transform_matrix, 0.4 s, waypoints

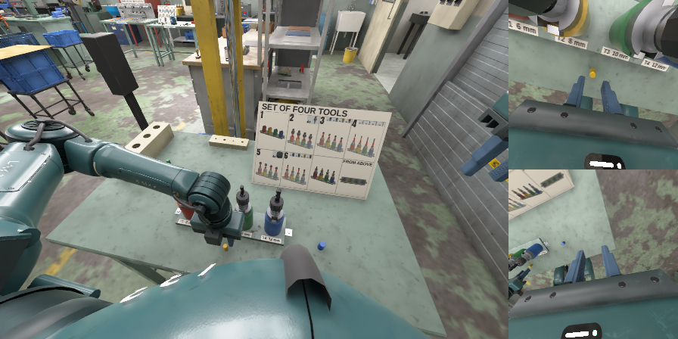R 393 -323 1103, 0 -1 -100, -12 -99 1, 31. L 283 137 850, -1 0 -100, 3 -100 0, 31. Base. Head 12 46. Camera 108 17 1321, 68 14 -72, 21 -98 0
right matrix: 0.993 -0.119 -0.003 0.393 -0.119 -0.993 -0.005 -0.323 -0.003 0.006 -1.000 1.103; gripper: 0.031
left matrix: 0.999 0.034 -0.005 0.283 0.034 -0.999 0.003 0.137 -0.005 -0.003 -1.000 0.850; gripper: 0.031
base: 0.000 0.000 0.000
head: 0.208 0.801

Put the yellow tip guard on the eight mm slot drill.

right matrix: 0.993 -0.119 -0.003 0.393 -0.119 -0.993 -0.005 -0.323 -0.002 0.005 -1.000 1.103
left matrix: 1.000 0.003 0.001 0.284 0.003 -1.000 -0.001 0.138 0.001 0.001 -1.000 0.803
head: 0.206 0.800
